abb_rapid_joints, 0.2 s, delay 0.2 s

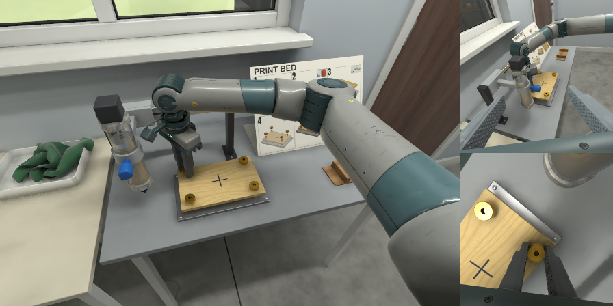R joints 83 15 -86 90 -97 91 -47, 611 1 55, 0 0 -100, 85 53 0, 27. L joints 23 66 29 130 -55 82 -10, 402 311 391, 37 -82 -44, -91 -41 0, 110. Torso joints 604. Base. Head -14 44. Camera 134 -17 573, 70 -17 -70, -24 -97 0
T_ROB_R: MoveAbsJ [82.9,15.0,-86.4,90.4,-97.0,91.5,-46.7], vmax, fine, tool0;
T_ROB_R: g_MoveTo 27.1;
T_ROB_L: MoveAbsJ [23.3,66.2,29.4,129.6,-54.6,82.5,-9.8], vmax, fine, tool0;
T_ROB_L: g_MoveTo 110.0;
Set_torso [603.7];
Set_base [0.0,0.0,0.0];
Set_head [-13.9,43.9];

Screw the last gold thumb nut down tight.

T_ROB_R: MoveAbsJ [83.0,15.1,-86.3,90.6,-97.2,91.5,-44.5], vmax, fine, tool0;
T_ROB_R: g_MoveTo 0.2;
Set_base [0.0,-0.1,0.0];
